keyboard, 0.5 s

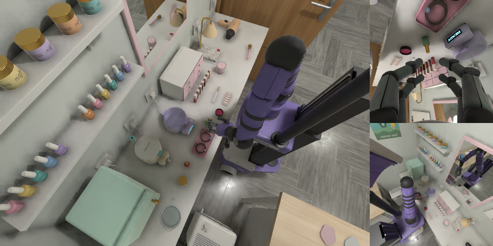R 152 843 375, -29 73 62, -95 -16 -26, 30, tips 18 -23 147, 18 23 147, -18 23 147, -18 -23 147. Camera 1004, -1 91 41, 100 1 0

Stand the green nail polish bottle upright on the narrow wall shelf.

> d5 f28 w16 i7 q7 l6 x1
